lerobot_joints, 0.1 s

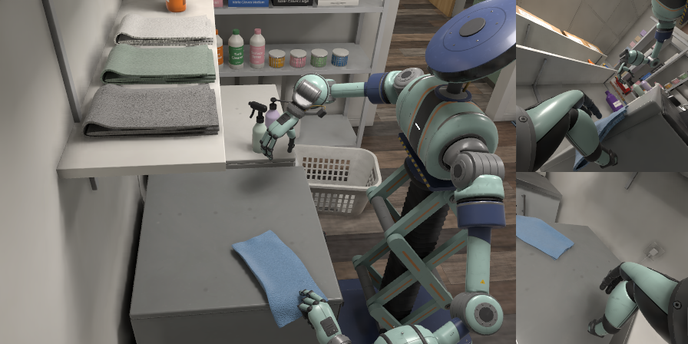R joints 58 43 -48 125 54 -91 41, 503 -134 149, 0 0 -100, 92 40 0, 60, tips 15 9 124, 21 85 125, 4 84 125, -13 85 122. L joints 9 51 -9 70 146 -76 -102, 491 367 0, 33 -73 -60, -25 55 -80, 46, tips 15 -4 125, 15 -87 125, 6 -44 74, -10 -40 66. Torso joints 389. Camera 721 1072 1036, -9 -78 -62, -99 10 2
{"right_j1.pos": 58.2, "right_j2.pos": 42.6, "right_j3.pos": -47.7, "right_j4.pos": 125.1, "right_j5.pos": 53.7, "right_j6.pos": -90.9, "right_j7.pos": 40.5, "right_grip.pos": 63, "right_thumb_x.pos": 15.0, "right_thumb_y.pos": 9.2, "right_thumb_z.pos": 124.4, "right_index_x.pos": 21.0, "right_index_y.pos": 84.8, "right_index_z.pos": 125.4, "right_middle_x.pos": 4.3, "right_middle_y.pos": 84.4, "right_middle_z.pos": 125.1, "right_ring_x.pos": -12.6, "right_ring_y.pos": 84.8, "right_ring_z.pos": 121.6, "left_j1.pos": 9.3, "left_j2.pos": 51.1, "left_j3.pos": -9.5, "left_j4.pos": 69.7, "left_j5.pos": 145.7, "left_j6.pos": -76.0, "left_j7.pos": -101.7, "left_grip.pos": 48, "left_thumb_x.pos": 15.0, "left_thumb_y.pos": -4.3, "left_thumb_z.pos": 124.8, "left_index_x.pos": 14.8, "left_index_y.pos": -87.0, "left_index_z.pos": 125.5, "left_middle_x.pos": 6.2, "left_middle_y.pos": -43.5, "left_middle_z.pos": 74.5, "left_ring_x.pos": -9.9, "left_ring_y.pos": -40.5, "left_ring_z.pos": 66.2, "t1.pos": 389.0}

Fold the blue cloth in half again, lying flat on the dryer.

{"right_j1.pos": 58.2, "right_j2.pos": 42.6, "right_j3.pos": -47.8, "right_j4.pos": 125.0, "right_j5.pos": 53.7, "right_j6.pos": -90.9, "right_j7.pos": 40.5, "right_grip.pos": 63, "right_thumb_x.pos": 15.1, "right_thumb_y.pos": 8.6, "right_thumb_z.pos": 124.4, "right_index_x.pos": 20.8, "right_index_y.pos": 84.9, "right_index_z.pos": 125.3, "right_middle_x.pos": 4.4, "right_middle_y.pos": 85.0, "right_middle_z.pos": 125.4, "right_ring_x.pos": -12.1, "right_ring_y.pos": 84.4, "right_ring_z.pos": 121.5, "left_j1.pos": 9.7, "left_j2.pos": 48.8, "left_j3.pos": -8.4, "left_j4.pos": 71.4, "left_j5.pos": 142.6, "left_j6.pos": -74.3, "left_j7.pos": -99.8, "left_grip.pos": 40, "left_thumb_x.pos": 15.0, "left_thumb_y.pos": -5.3, "left_thumb_z.pos": 124.8, "left_index_x.pos": 14.8, "left_index_y.pos": -88.0, "left_index_z.pos": 125.5, "left_middle_x.pos": 6.2, "left_middle_y.pos": -43.5, "left_middle_z.pos": 73.5, "left_ring_x.pos": -9.9, "left_ring_y.pos": -39.5, "left_ring_z.pos": 66.2, "t1.pos": 389.1}
